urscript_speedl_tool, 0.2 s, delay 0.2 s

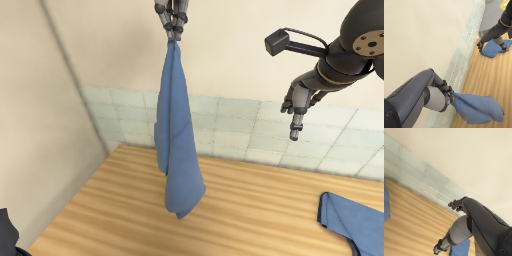R 231 200 310, 0 100 0, 32 0 95, 96, tips 15 -12 123, 21 106 124, 4 106 125, -13 107 122, -28 104 102. L -39 34 421, 0 100 0, -82 0 -58, 0, tips 17 -36 123, 22 -50 125, 5 -46 125, -12 -47 122, -28 -49 109. Base. Head 19 36. Camera 1533, 0 58 81, 100 0 0

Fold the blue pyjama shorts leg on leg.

speedl(in_tool([0.000, 0.000, 0.000, 0.00, 0.00, 0.00]), a=5) # right
rq_move(0) # right
set_thumb([0.000, 0.000, 0.000]) # right
set_index([0.000, 0.000, 0.000]) # right
set_middle([0.000, 0.000, 0.000]) # right
set_ring([0.000, 0.000, 0.000]) # right
set_little([0.000, 0.000, 0.000]) # right
speedl(in_tool([0.000, 0.000, 0.000, 0.00, 0.00, 0.00]), a=5) # left
rq_move(255) # left
set_thumb([0.000, 0.000, 0.000]) # left
set_index([0.000, 0.000, 0.000]) # left
set_middle([0.000, 0.000, 0.000]) # left
set_ring([0.000, 0.000, 0.000]) # left
set_little([0.000, 0.000, 0.000]) # left
set_base([0.000, 0.000, 0.00])
set_head([0.00, 0.00])
